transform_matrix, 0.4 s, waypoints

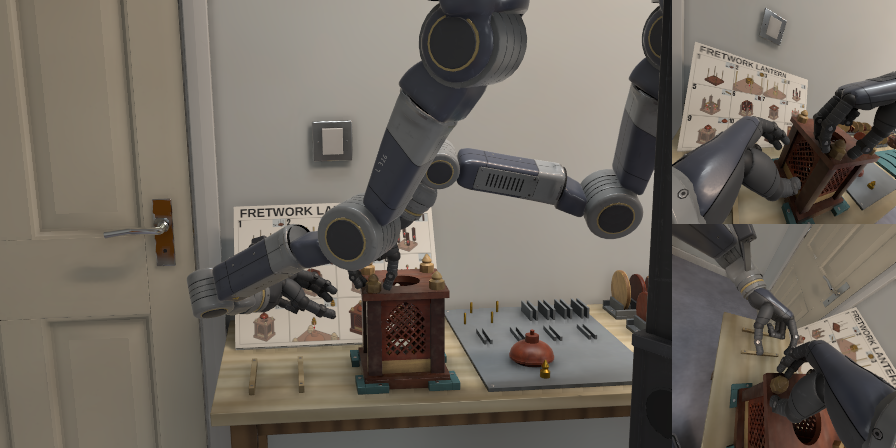R 444 106 186, 0 -1 -100, 87 49 -1, 34, tips 15 22 124, 24 71 125, 6 71 125, -10 41 63, -21 39 57. L 501 165 144, -35 -80 -49, -84 51 -22, 51, tips 15 -14 125, 24 -80 126, 6 -80 126, -10 -40 66, -21 -39 59. Base. Camera -661 887 581, 82 -53 -21, -54 -84 -3
right matrix: -0.489 0.872 -0.005 0.444 0.872 0.489 -0.009 0.106 -0.005 -0.008 -1.000 0.186; gripper: 0.034; thumb: 0.015 0.022 0.124; index: 0.024 0.071 0.125; middle: 0.006 0.071 0.125; ring: -0.010 0.041 0.063; little: -0.021 0.039 0.057
left matrix: -0.421 -0.835 -0.354 0.501 -0.333 0.505 -0.796 0.165 0.844 -0.217 -0.490 0.144; gripper: 0.051; thumb: 0.015 -0.014 0.125; index: 0.024 -0.080 0.126; middle: 0.006 -0.080 0.126; ring: -0.010 -0.040 0.066; little: -0.021 -0.039 0.059
base: 0.000 0.000 0.000

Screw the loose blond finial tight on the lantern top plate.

right matrix: -0.978 0.211 0.000 0.445 0.211 0.978 0.002 0.106 0.001 0.002 -1.000 0.184; ring: -0.010 0.040 0.066; little: -0.021 0.039 0.059
left matrix: -0.420 -0.835 -0.354 0.502 -0.333 0.505 -0.796 0.165 0.844 -0.217 -0.491 0.144
